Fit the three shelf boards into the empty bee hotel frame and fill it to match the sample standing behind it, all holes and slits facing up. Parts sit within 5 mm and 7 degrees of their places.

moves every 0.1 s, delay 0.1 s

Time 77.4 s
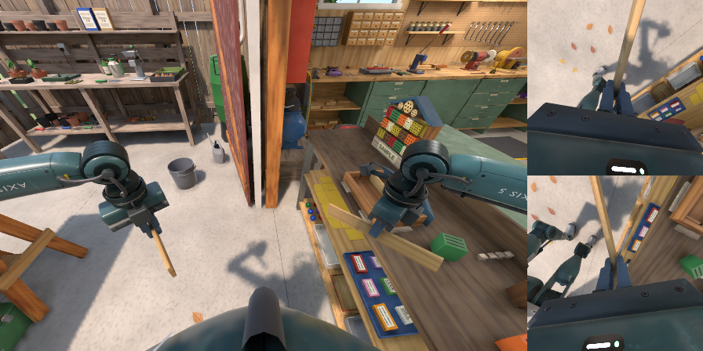C540 R569602315500600500576500565007e628544267 L432602314500600500577500564007e374536268 E500540

B507501492
B517502482
B528503471
B539503460
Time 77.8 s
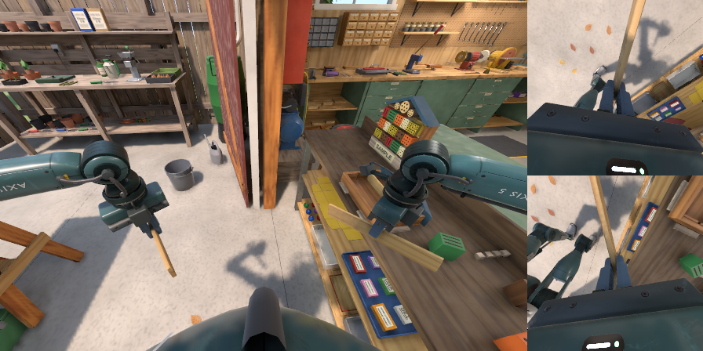C540 R569602315500600501576500565007e628544268 L432602314500600501577499564007e375536272 E500540

B548504451
B555504443
B561504437
B566503432
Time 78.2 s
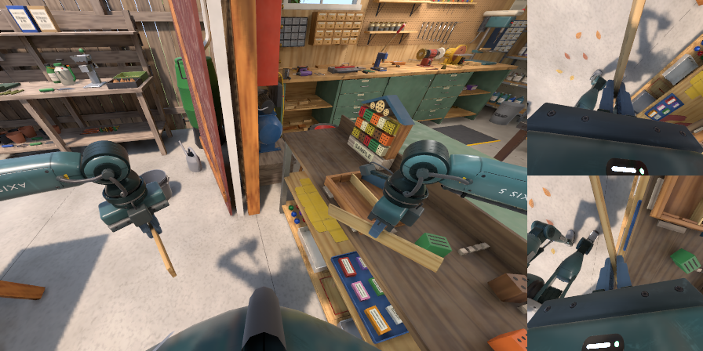C540 R570602315500600500576500565007e629544268 L432602314500600500577500564007e375536275 E500540

B568504429
B569504427
B569504427
B568503429
